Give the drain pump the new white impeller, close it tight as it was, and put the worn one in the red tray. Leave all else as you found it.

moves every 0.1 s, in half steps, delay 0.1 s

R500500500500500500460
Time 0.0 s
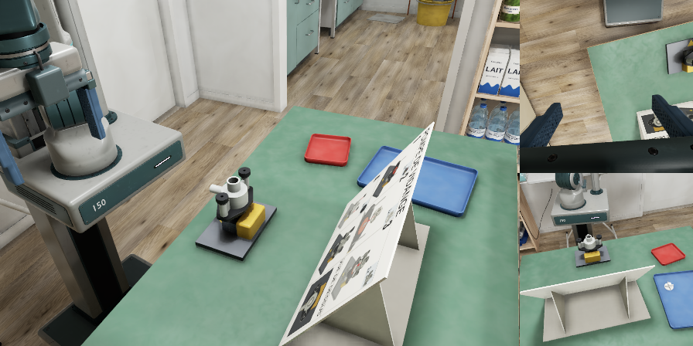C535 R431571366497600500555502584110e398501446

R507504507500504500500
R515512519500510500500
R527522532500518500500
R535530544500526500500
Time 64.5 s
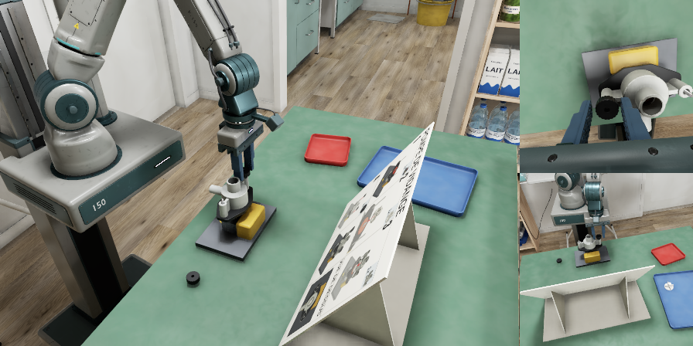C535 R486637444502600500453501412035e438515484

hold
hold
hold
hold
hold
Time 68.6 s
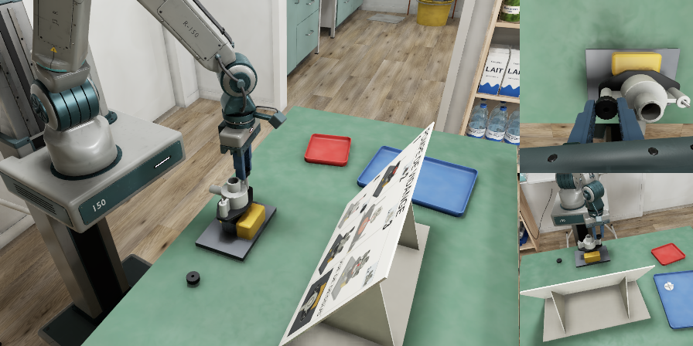C535 R486636444502600501472502404025e427512434

R501500501500478500500
hold
hold
R501500501500522500515
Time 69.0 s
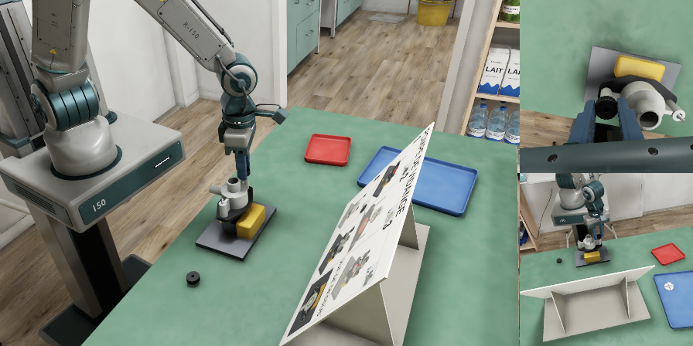C535 R485636444502600501487502401025e427512432

R501500501500546500509
R500500500500568500500
R499500499500584500500
R499500499500600500500
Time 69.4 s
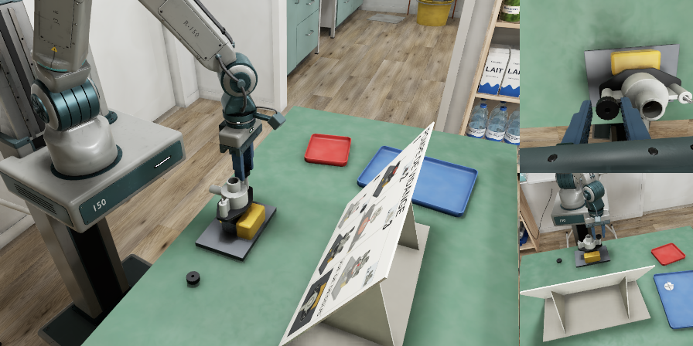C535 R486636444502600501460502408034e427512435

R500500500500610500500
R500500500500612500500
R500500500500614500500
R500500500500614500500
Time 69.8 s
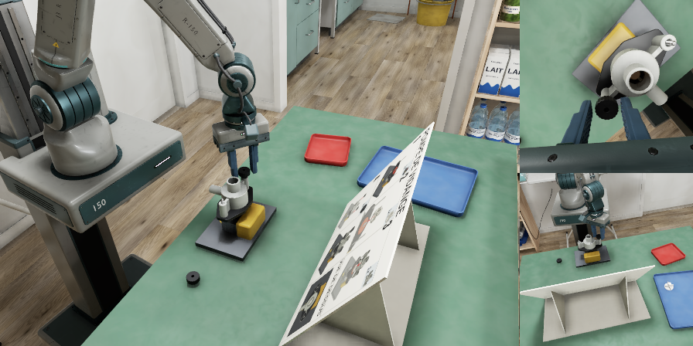C535 R486637443502600499405502469034e428510441

R500500500500614500500
R499500501500614500500
R499500501500614500500
R500500500500614500500
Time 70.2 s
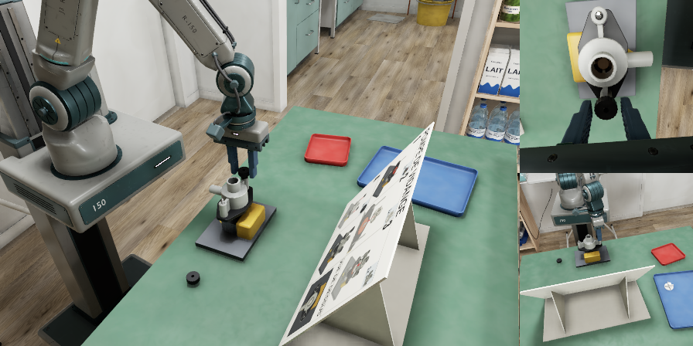C535 R485637443501600498413502549034e429509447

R500500500500614500500
R500500500501614501500e509500533
R500500500501614501500
R503500500500614500500
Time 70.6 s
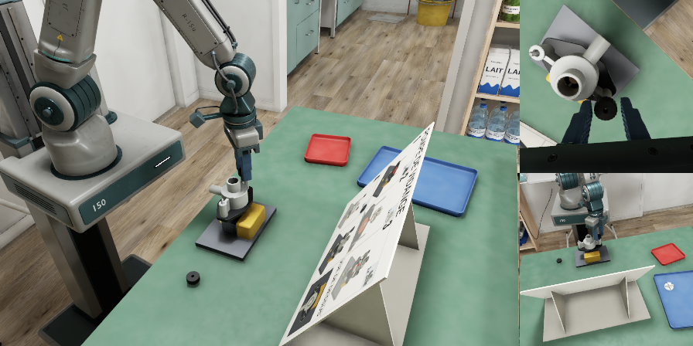C535 R485637443499600498476501597034e430509452

R500500500500614500500
R499500499500614500500
R499500499500614500500
R500500500500614500500
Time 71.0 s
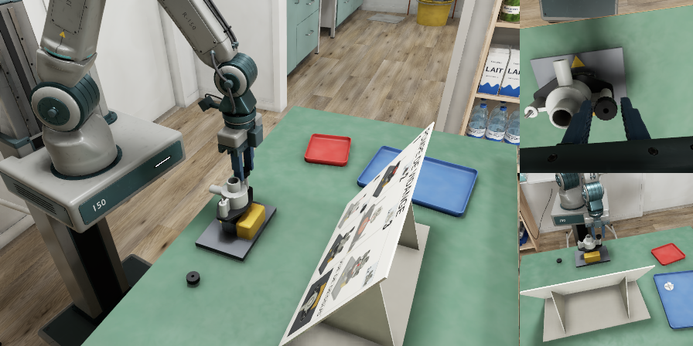C535 R484637443498600500554501584034e432509458

R499500501500614500500
R500500500500614500500
R500500500500614500500
R500500500500614500500
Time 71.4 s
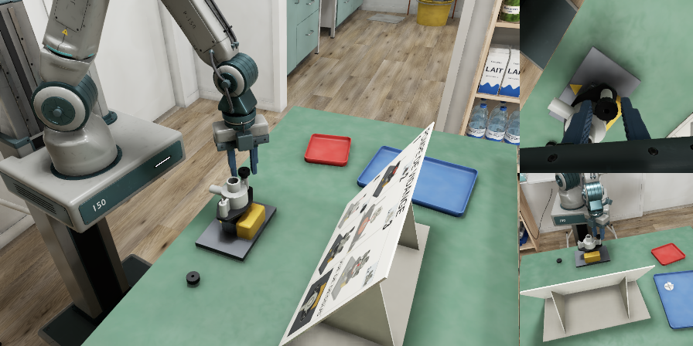C535 R484637444498600502598501518034e433510463

R500500500500614500500
R500500500500614500500
R500500500500614500500
R500500500500614500500
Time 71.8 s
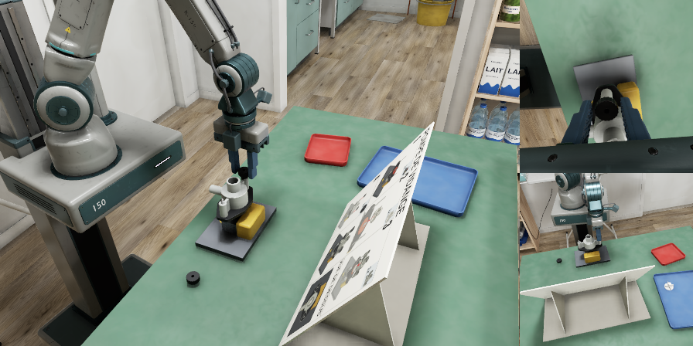C535 R485637444500600503580502441034e434511469

R500500500500614500500
R500500500500614500500
R500500500500610500500
R500500500500600500500
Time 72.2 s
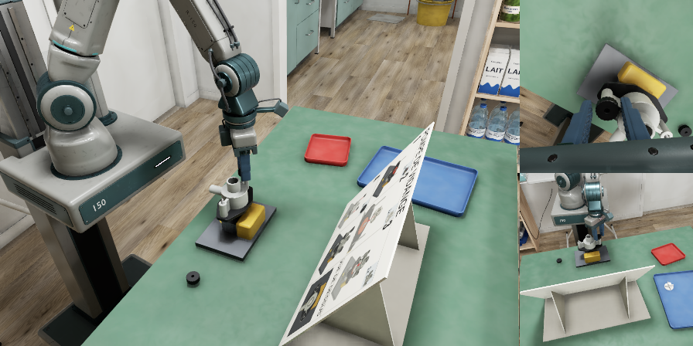C535 R485637444502600502512502401034e436512476

R500500500500584500500
R500500500500562500500e508512531
R499500499500542500500
R500500500500522500500e506508521
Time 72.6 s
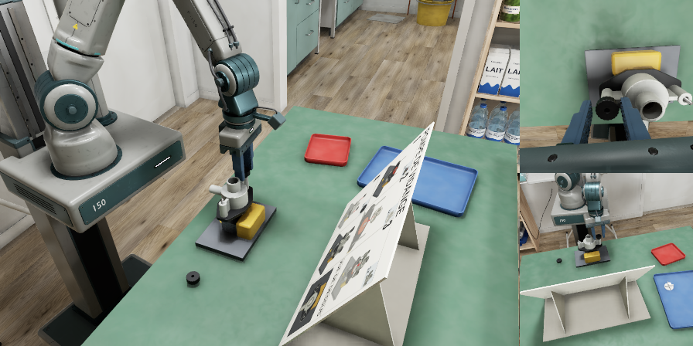C535 R486637444503600501459502409034e438515483

hold
hold
hold
R500500500500500500465
R500500500
